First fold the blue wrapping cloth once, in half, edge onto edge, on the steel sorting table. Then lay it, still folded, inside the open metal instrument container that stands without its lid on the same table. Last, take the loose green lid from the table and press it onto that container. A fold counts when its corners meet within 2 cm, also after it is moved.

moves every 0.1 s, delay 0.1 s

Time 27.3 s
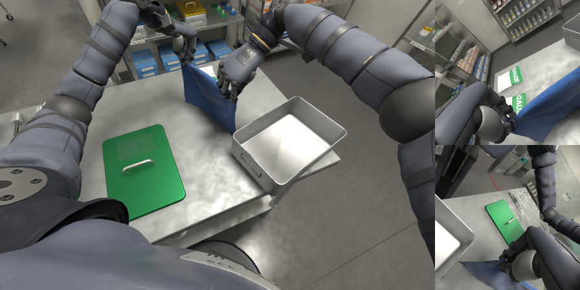C556 R513591354482598513424495435000t515538625i522550626m504549627r487547621l472549609e574549298 L479591397502600502423503436000t515467624i522454624m504455624r488453622l472451609e416581328

hold
hold
hold
hold
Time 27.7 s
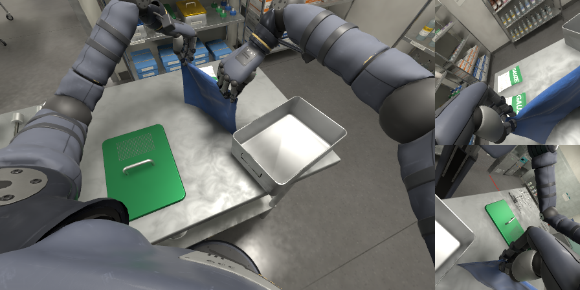C556 R513591354483598513424495436000t515538625i522550626m504549627r487547621l472549609e574549298 L479591396502600502423503436000t515467624i522454624m504455624r488453622l472451609e416581328

hold
hold
hold
hold
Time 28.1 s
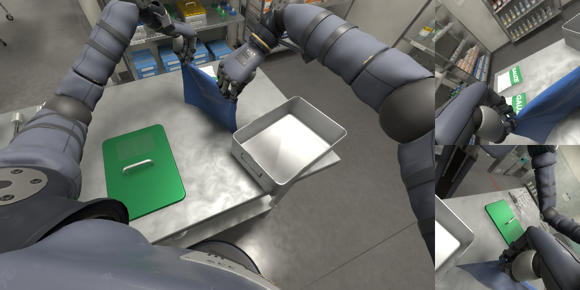C556 R513591354482598513424495436000t515538625i522550626m504549627r487547621l472549609e574549298 L479591397502600502423503436000t515467624i522454624m504455624r488453622l472451609e416581328

hold
hold
hold
R490496493500501500500 L492496495500501500500
R480491486500503500500 L484492489500503500500
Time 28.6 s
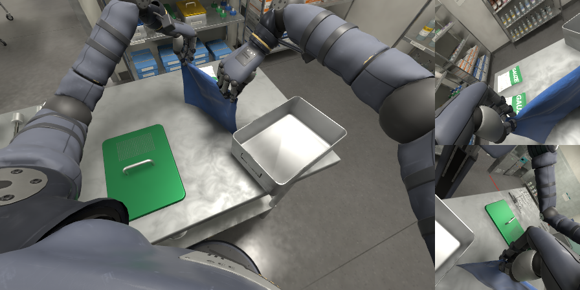C556 R512591354483598513424495436000t515538625i522550626m504549627r487547621l472549609e574549298 L479591396502600501423503436000t515467624i522454624m504455624r488453622l472451609e416581328

R471487480500504500500 L476488484500504500500
R465486477500505500500 L472487481500505500500
R463488475500505500500 L470488481500505500500
R463491475500505500500 L470491481499505500500
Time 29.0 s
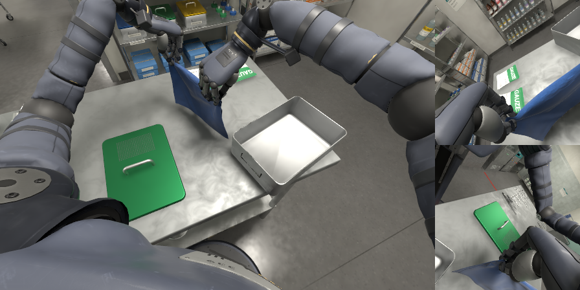C556 R499586345484598514420495441000t515538625i522550626m504549627r487547621l472549609e576547298 L468586390502600502419503441000t515467624i522454624m504455624r488453622l472451609e408580324

R463494476500505500500 L469494480499505500500
R462497475500505500500 L469497480500506500500
R461499474500506501500 L468500480500506500500
R462501474500506501500 L468501479500505500500
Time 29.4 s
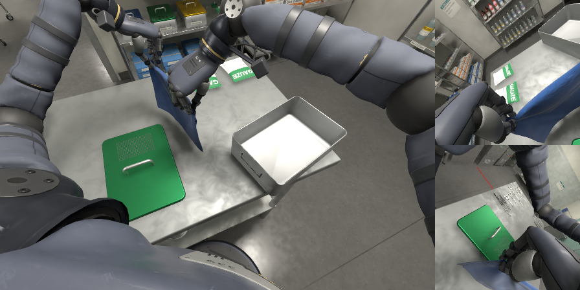C556 R483584335485598516415496447000t515538625i522550626m504549627r487547621l472549609e573544298 L455584381502600502415503448000t515467624i522454624m504455624r488453622l472451609e396577315

R463503475499505500500 L469503480499505500500
R467506478500505500500 L474506482499505501500
R480513486500503500500 L485513490500504501500e488497482
R495520496499502500500 L497520497500502500500
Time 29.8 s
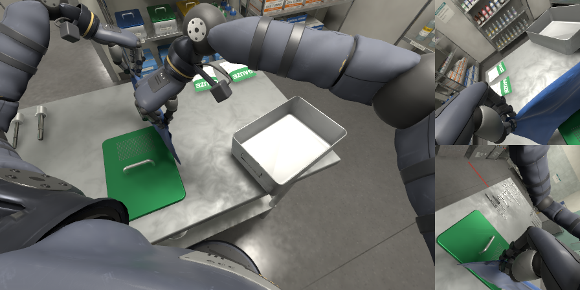C556 R468586325487598517411496454000t515538625i522550626m504549627r487547621l472549609e567541299 L443586374502600501411502454000t515467624i522454624m504456624r488453622l472451609e386573304

R509523505497501499500 L509523504
R518522510496500498500 L518523509
R524520513496499498500 L524519513
R526518514495500497500 L527518514
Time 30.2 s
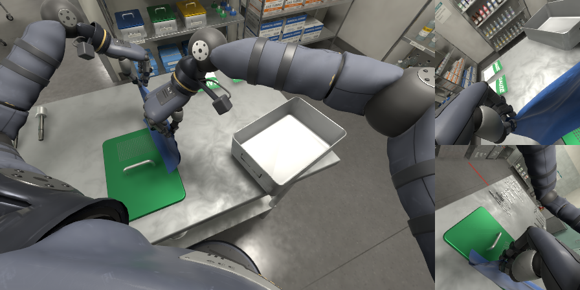C556 R472596327489599512411496455000t515538625i522550626m504549627r487547621l472549609e567546299 L447596376502600501411502455000t515467624i522454624m504456624r488453622l472451609e386577303

R527519515495500496500 L528519514
R526521514495500496500 L527521513
R524523513496500497500 L525523512500500500500
R523524513496500497500 L524524512
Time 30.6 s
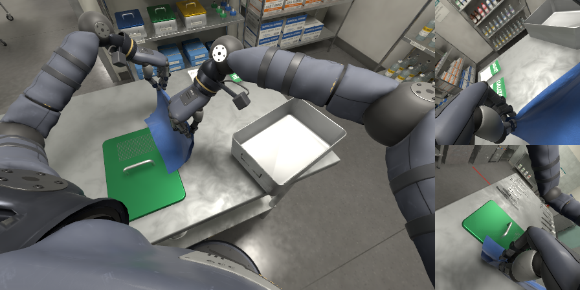C556 R484605333494600505411497455000t515538625i522550626m504549627r487547621l472549609e570551299 L459605381502600501411502455000t515467624i522454624m504455624r488453622l472451609e394583310

R521524512497499497500 L522523511
R520522511498500498500 L520521510
R519519510498500498500 L519519509
R519518509 L519518509
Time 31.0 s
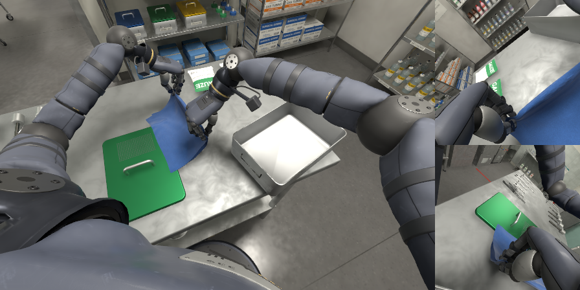C556 R493614338497600501411498455000t515538625i522550626m504549627r487547621l472549609e571557298 L468614386502600500411502455000t515467624i522454624m504455624r488453622l472451609e403589314

R516516508 L518516509
R515514507 L515513507
R509508505 L508508504
hold
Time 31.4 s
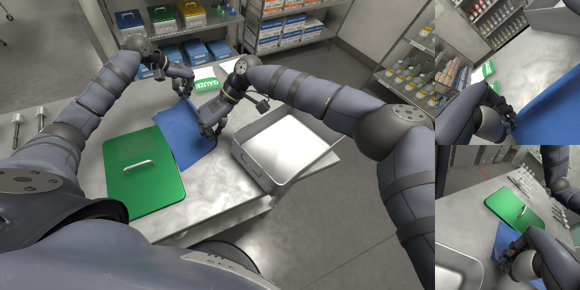C556 R500621341498600500411498454000t515538625i522550626m504549627r487547621l472549609e571561298 L475621389502600500411502455000t515467624i522454624m504455624r488453622l472451609e409593317

hold
hold
hold
R501500500499500500500 L501500500
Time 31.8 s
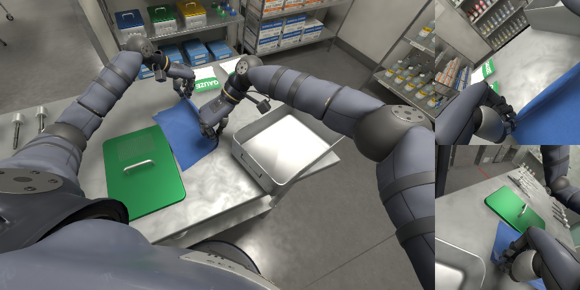C556 R500621341498600500411498454000t515538625i522550626m504549627r487547621l472549609e572561298 L475621390502600501411502455000t515467624i522454624m504455624r488453622l472451609e410593317

hold
L501500500
hold
R500500499
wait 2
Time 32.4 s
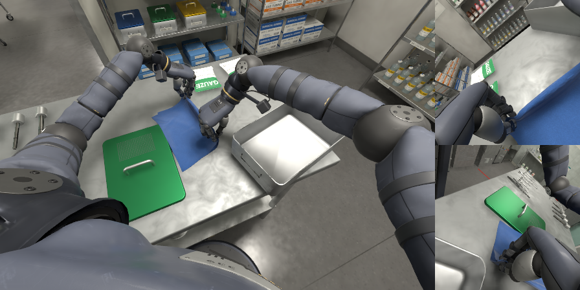C556 R500621341498600499411498454000t515538625i522550626m504549627r487547621l472549609e571561298 L475621390502600501411502455000t515467624i522454624m504455624r488453622l472451609e410593317

R500498500 L500498500
R502490502501499501500 L501489501500499500500
R504480504503497502500 L501479502500497500500
R507472505503496503500 L502471503500495500500
R508467505503495503500 L503466503500495500500
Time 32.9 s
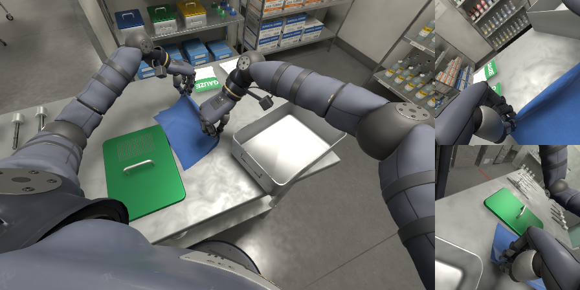C556 R501617342497600501412497453000t515538625i522550626m504549627r487547621l472549609e572559298 L476617390502600501412502453000t515467624i522454624m504455624r488453622l472451609e410592318

R510466507504495503500 L503464504500495500500
R511467509504495503500 L503466505500494500500
R512469511504494503500 L503470506500494500500
R513471512504494504500 L504473506500494500500
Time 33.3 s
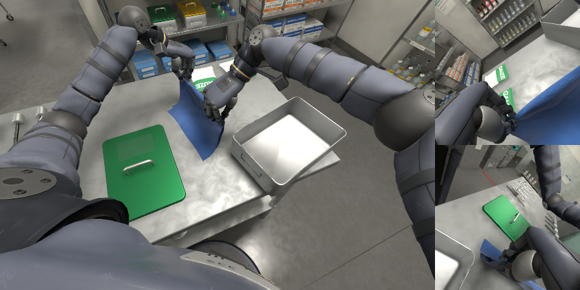C556 R504603345492599506416496446000t515538625i522550626m504549627r487547621l472549609e575553298 L477602392502600501416502446000t515467624i522454624m504455624r488453622l472451609e412587323

R514474513504494504500 L504474507500494500500
R515475513504494503500 L505475507500494500500
R513478511504495503500 L505478507500495500500
R510483509503496503500 L503483505500496500500
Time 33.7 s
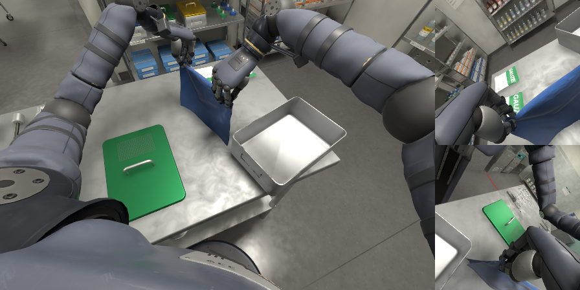C556 R510591351486598511421495439000t515538625i522550626m504549627r487547621l472549609e575548298 L478591395502600501421502439000t515467624i522454624m504455624r488453622l472451609e415582327

R506491505 L501490503
hold
L500500500
R500500500
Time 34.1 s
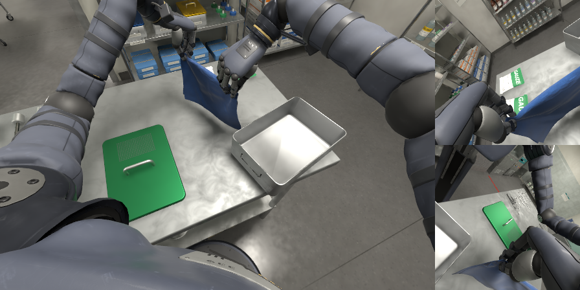C556 R513587354482598513424495436000t515538625i522550626m504549627r487547621l472549609e574546298 L479586397502600501423502436000t515467624i522454624m504455624r488453622l472451609e417580329

hold
hold
hold
hold
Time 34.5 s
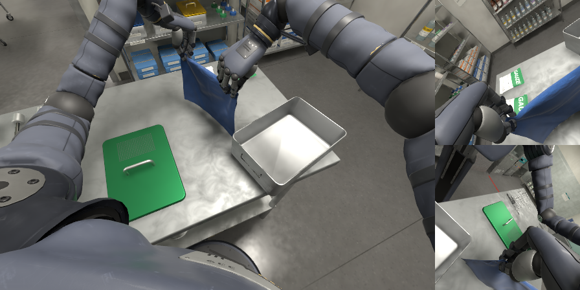C556 R513587354483598513424495436000t515538625i522550626m504549627r487547621l472549609e574546298 L479586397502600501423502436000t515467624i522454624m504455624r488453622l472451609e417580329

hold
hold
hold
hold
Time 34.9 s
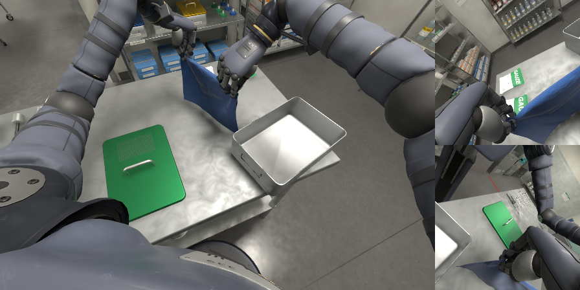C556 R513587354483598513424495436000t515538625i522550626m504549627r487547621l472549609e574546298 L479586397502600501423502436000t515467624i522454624m504455624r488453622l472451609e417580329

hold
hold
hold
hold
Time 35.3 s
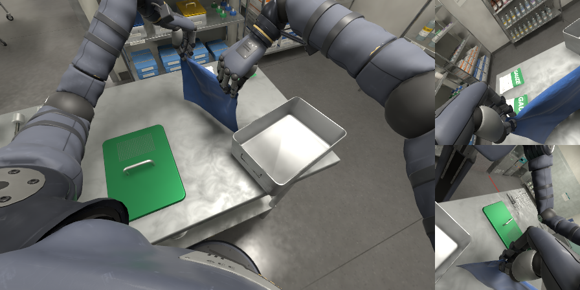C556 R513587354483598513424495436000t515538625i522550626m504549627r487547621l472549609e574546298 L479587397502600501423502436000t515467624i522454624m504455624r488453622l472451609e417580329

hold
hold
hold
hold
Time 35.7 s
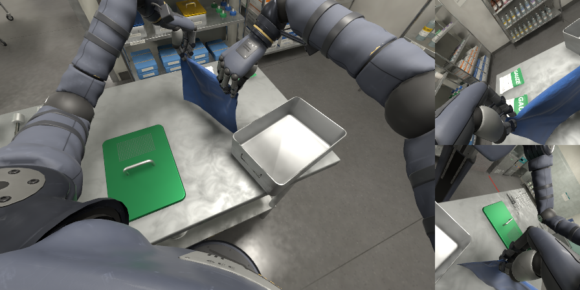C556 R513587354483598513424495436000t515538625i522550626m504549627r487547621l472549609e574546298 L479586397502600501423502436000t515467624i522454624m504455624r488453622l472451609e417580329

hold
hold
hold
R500503499500504500500 L505503503500504500500
R499507499500508500500 L510507506500508500500
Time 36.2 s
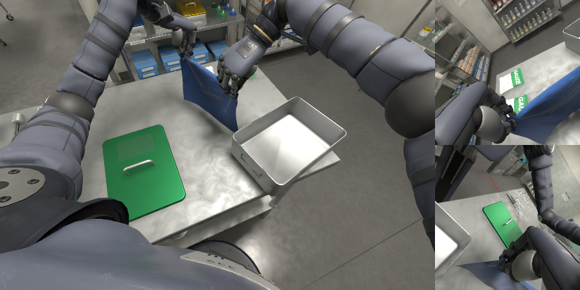C556 R513587354483598513423495436000t515538625i522550626m504549627r487547621l472549609e574546298 L479587397502600501423502436000t515467624i522454624m504455624r488453622l472451609e417580329

R499511499500510500500 L511509506500510500500
R499512499500509500500 L507511504500509500500
R496514496 L500511499
R492516493500499500500 L492511493501499500500
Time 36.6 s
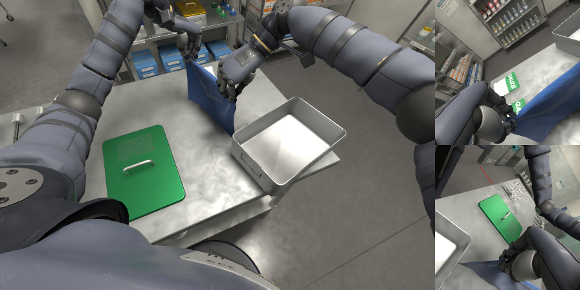C556 R512592353485598515416495447000t515538625i522550626m504549627r487547621l472549609e579548296 L483591399502600501415502447000t515467624i522454624m504455624r488453622l472451609e421580331

R489514492500496500500 L484510488501496500500
R488510491500494500500 L480509485500494500500
R488507490500493500500 L477506483499493500500
R487506489500492500500 L475505481500492500500
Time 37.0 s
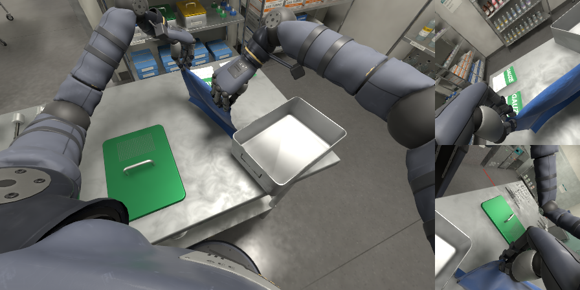C556 R508597350484598514419495441000t515538625i522550626m504549627r487547621l472549609e579551297 L476595394502600501419502442000t515467624i522454624m504455624r488453622l472451609e414584326

R486506489501492500500 L475505480500492500500
R486506489500493500500 L475506479500493500500
R486506489500494500500 L476509480499494500500
R485509488500495500500 L477513481499495500500
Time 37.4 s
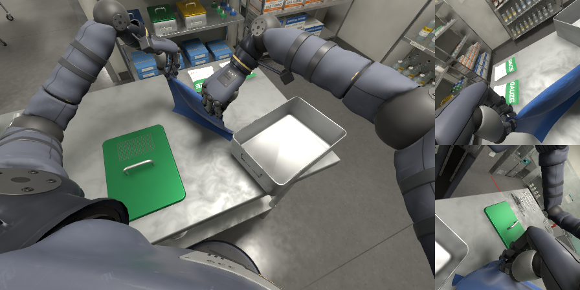C556 R502600345483598512426495433000t515538625i522550626m504549627r487547621l472549609e575553298 L465597385502600502426503433000t515467624i522454624m504455624r488453622l472451609e402584316

R483514487500497500500 L479519483
R483518486 L481523485
R481520484 L482524486
R481521484500501501500 L483523487500501501500
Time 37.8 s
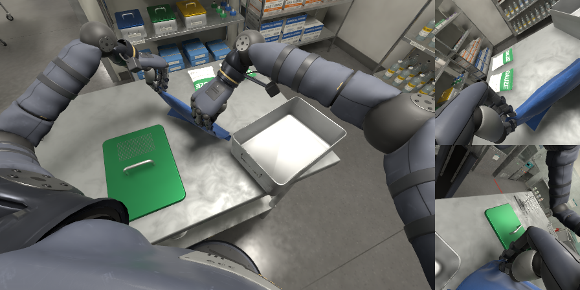C556 R494606340482598512428495430000t515538625i522550626m504549627r487547621l472549609e572556298 L456606378502600501428502430000t515467624i522454624m504455624r488453622l472451609e391583305

R482521485500502500500 L485521488500502501500
R483519486500502500500 L486519489500502500500
R484518486500502500500 L486518489500502500500
R485517487 L487517489
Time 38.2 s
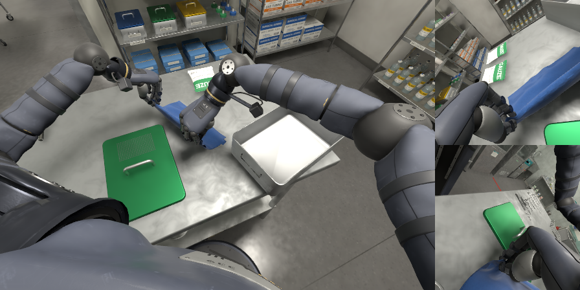C556 R486615333483598512427495432000t515538625i522550626m504549627r487547621l472549609e571560298 L450615373502600502427502432000t515467624i522454624m504455624r488453622l472451609e385583296

R486515488500501501500 L488515490500501500500
R488512490500501500500 L490513491500501500500
R493507494500501500500 L494508495
hold
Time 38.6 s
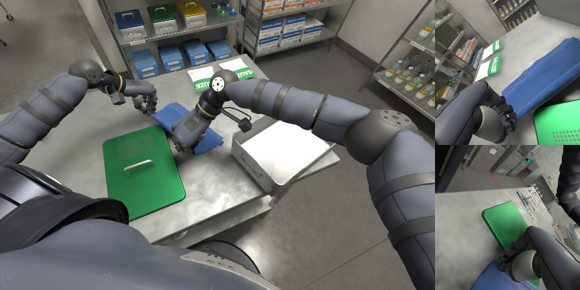C556 R481621329483598512426495433000t515538625i522550626m504549627r487547621l472549609e569564298 L445621369502600502425502433000t515467624i522454624m504455624r488453622l472451609e382584289

L500500500
hold
hold
hold
hold
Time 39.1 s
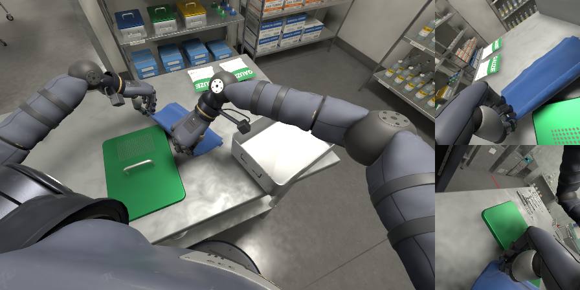C556 R481621329482598512425495433000t515538625i522550626m504549627r487547621l472549609e569564298 L445621369502600502425502433000t515467624i522454624m504455624r488453622l472451609e382585288

hold
hold
R500490499 L498488498
R499479498 L496477496
R498470497 L494468494
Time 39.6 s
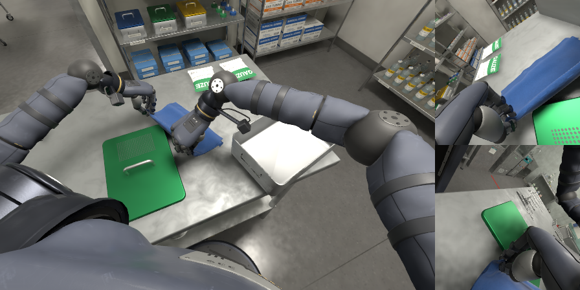C556 R481620329483598512425495434000t515538625i522550626m504549627r487547621l472549609e569563298 L444620369502600502425502433000t515467624i522454624m504455624r488453622l472451609e382584288

R497467497 L492465493
R495469496 L491466492
R494473494 L490470491
R493476493 L489473490
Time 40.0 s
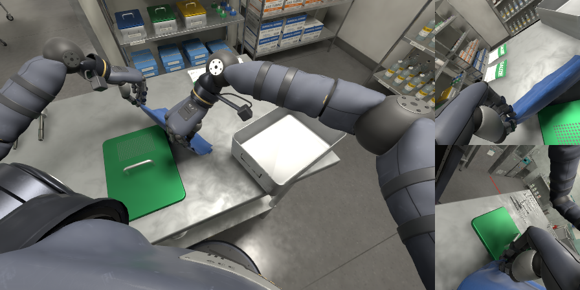C556 R479607328483598513425495434000t515538625i522550626m504549627r487547621l472549609e569556299 L441606367502600502425503433000t515467624i522454624m504455624r488453622l472451609e380580288

R492476493 L489475489499501500500
R492476493 L490476491
R494475494 L493477494
R500475499 L500477500
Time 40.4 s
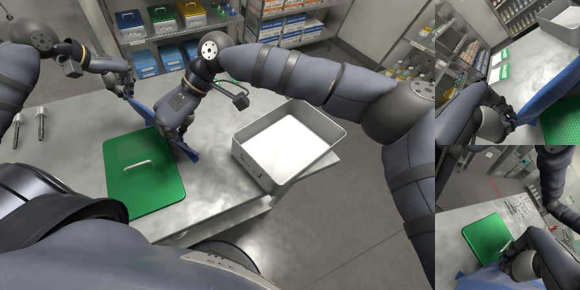C556 R476596325483598513426495433000t515538625i522550626m504549627r487547621l472549609e568550299 L437595362502600501425502434000t515467624i522454624m504455624r488453622l472451609e379580286

R507476505 L509477508
R517482514 L521483517
R524489519 L529490523
R527496521500501500500 L530496524500501500500
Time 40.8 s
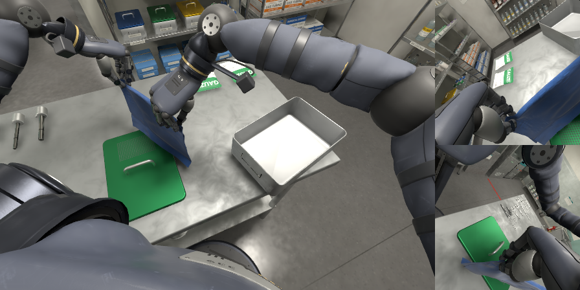C556 R478587327483598512426495433000t515538625i522550626m504549627r487547621l472549609e570545299 L440586365502600501425502434000t515467624i522454624m504455624r488453622l472451609e378570292

R526499520 L528499523e503409515
R526500520 L527501524e518412521
R528500521 L532502526e531430529
R530501524500501500500 L536502529e535453532
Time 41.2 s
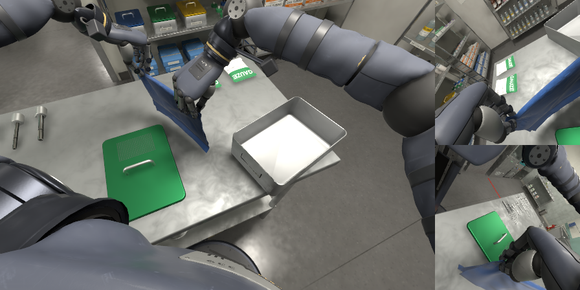C556 R489585335483598513425495434000t515538625i522550626m504549627r487547621l472549609e573545298 L452584375501600500424501435000t515467624i522454624m504455624r488453622l472451609e380534301

R531502525 L537503530
R530501525 L536503529501501499500
R530500524500501499500 L535502528
R527500521 L532501525
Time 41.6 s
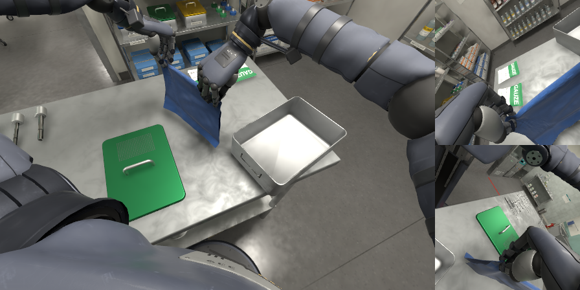C556 R502586346482598513424495435000t515538625i522550626m504549627r487547621l472549609e575546297 L467585387501600500424501435000t515467624i522454624m504455624r488453622l472451609e396518314

R523500518 L527501521
R515500512 L519501514501501500500
R506500505 L508501506
R501500500501501500500
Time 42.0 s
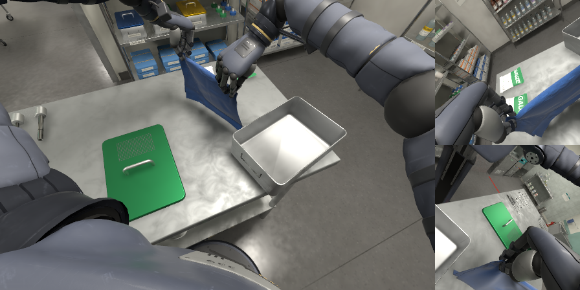C556 R512586353483598512424495435000t515538625i522550626m504549627r487547621l472549609e573545298 L479586396501600501423502436000t515467624i522454624m504455624r488453622l472451609e408516323

R499499499 L499499499
R500499499500500500500
hold
hold
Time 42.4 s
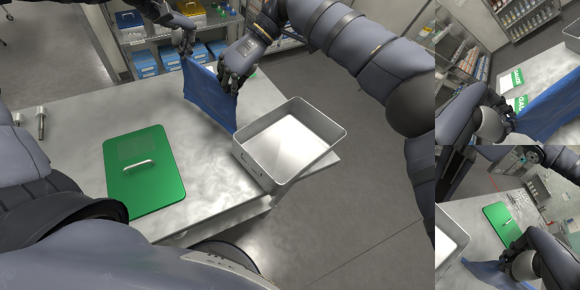C556 R513586354483598513424495436000t515538625i522550626m504549627r487547621l472549609e574545298 L479585397502600502423502436000t515467624i522454624m504455624r488453622l472451609e409516324

hold
hold
hold
R500500500
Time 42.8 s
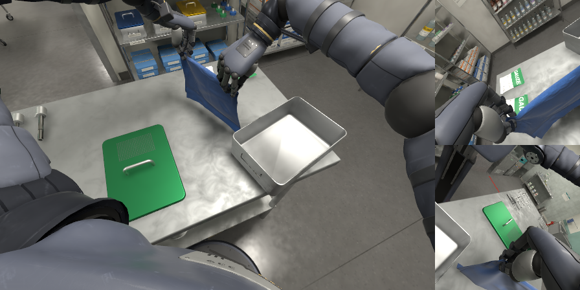C556 R513586354483598513424495436000t515538625i522550626m504549627r487547621l472549609e574545298 L479586396502600502423502436000t515467624i522454624m504455624r488453622l472451609e409516324

L500500500
hold
hold
hold
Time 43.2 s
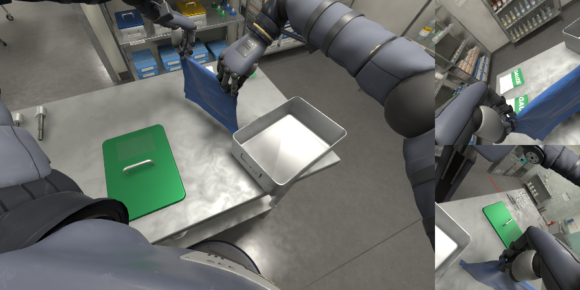C556 R513586354483598513424495436000t515538625i522550626m504549627r487547621l472549609e574545298 L479586396502600502423502436000t515467624i522454624m504455624r488453622l472451609e409516324

hold
hold
hold
hold
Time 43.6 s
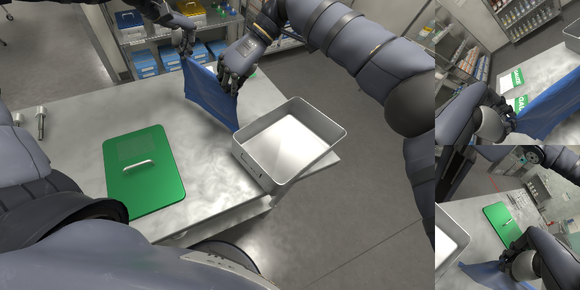C556 R513586354483598513424495436000t515538625i522550626m504549627r487547621l472549609e574545298 L479586396502600502423502436000t515467624i522454624m504455624r488453622l472451609e409516324

hold
hold
hold
hold
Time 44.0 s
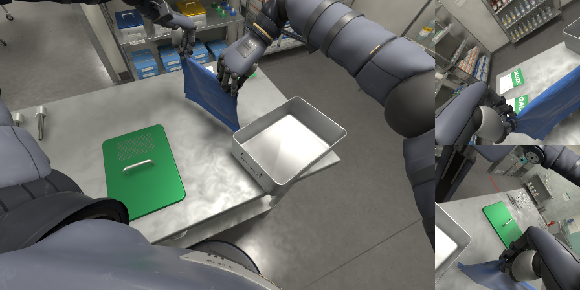C556 R513586354483598513424495436000t515538625i522550626m504549627r487547621l472549609e574545298 L479586396502600502423502436000t515467624i522454624m504455624r488453622l472451609e409516324

R490500492503500497500 L491500492497500503500
R479500483506500493500 L482499485494500507500
R472500477508500490500 L475498480492500510500
R470500475509500489500 L473499478492500511500
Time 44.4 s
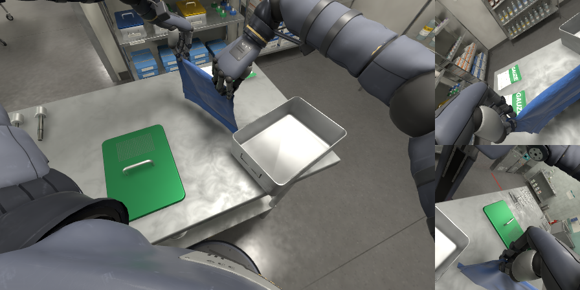C556 R508586350488598517424502436000t515538625i522550626m504549627r487547621l472549609e575544297 L475586393497600497423496436000t515467624i522454624m504455624r488453622l472451609e407515322

R469501474509500489500 L472500478491500511500
R469501475508500490500 L472500478491500511500
R469501476508500490500 L473500479491500511500
R470501476509500490500 L473500479491500511500e498491492
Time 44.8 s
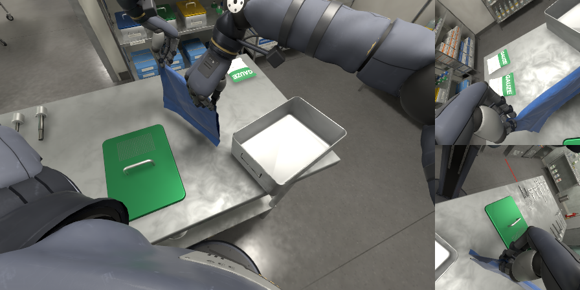C556 R496587341504596529425522437000t515538625i522550626m504549627r487547621l472549609e572536298 L463585384481597485425476438000t515467624i522454624m504455624r488453622l472451609e404513318

R472501477508500490500 L476500480492500510500
R478501481506500492500 L480499483494500509500
R487500489504500496500 L488500490496500506500
hold
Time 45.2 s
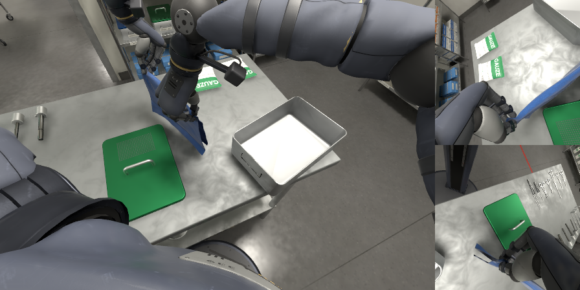C556 R485587332517590540430540441000t515538625i522550626m504549627r487547621l472549609e563528298 L452585375467591475430459441000t515467624i522454624m504455624r488453622l472451609e403510315

hold
hold
hold
hold
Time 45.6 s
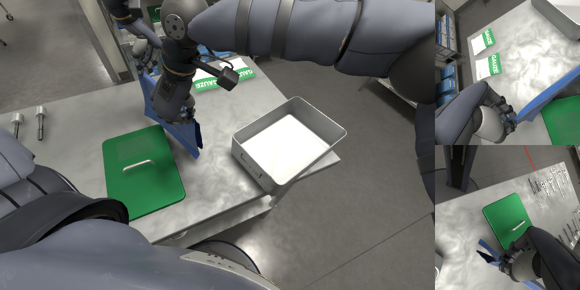C556 R484587331518589541430541441000t515538625i522550626m504549627r487547621l472549609e561527297 L451585374465590473431456442000t515467624i522454624m504455624r488453622l472451609e402509315

R499499499
R499499499
hold
hold
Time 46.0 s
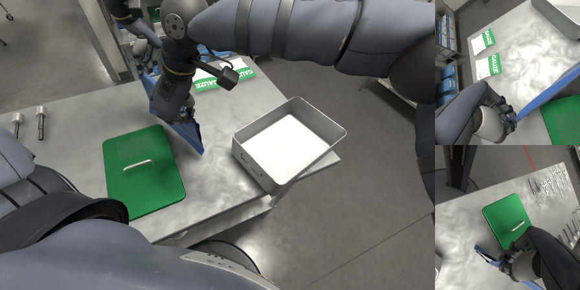C556 R484587331518589541430541441000t515538625i522550626m504549627r487547621l472549609e562527297 L451585374466590473431456442000t515467624i522454624m504455624r488453622l472451609e403509315

hold
hold
hold
hold
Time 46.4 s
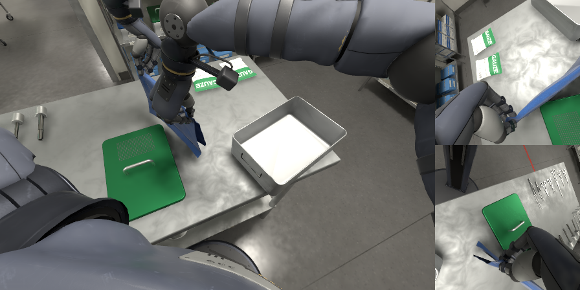C556 R484587331518589541430541441000t515538625i522550626m504549627r487547621l472549609e561527297 L451585374466590473431456442000t515467624i522454624m504455624r488453622l472451609e403509315

hold
hold
hold
hold
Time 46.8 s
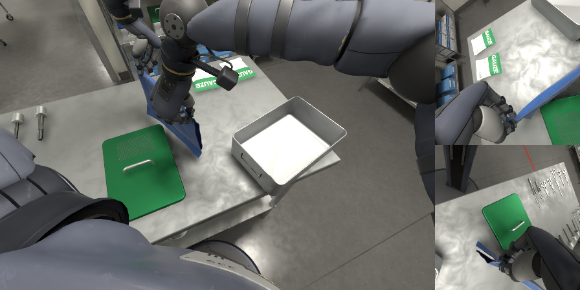C556 R484587331518589541430541441000t515538625i522550626m504549627r487547621l472549609e561527297 L451585374466590473431456442000t515467624i522454624m504455624r488453622l472451609e403509315

hold
hold
hold
hold
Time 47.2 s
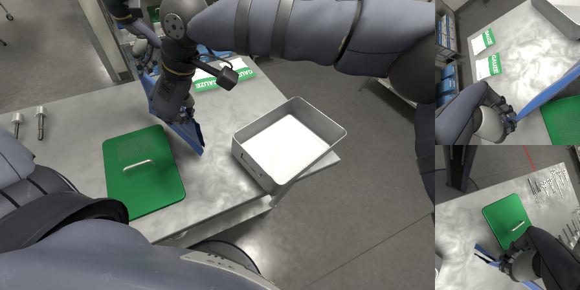C556 R484587331518589541430541441000t515538625i522550626m504549627r487547621l472549609e561527297 L451585374466590473431456442000t515467624i522454624m504455624r488453622l472451609e403509315

hold
hold
hold
hold
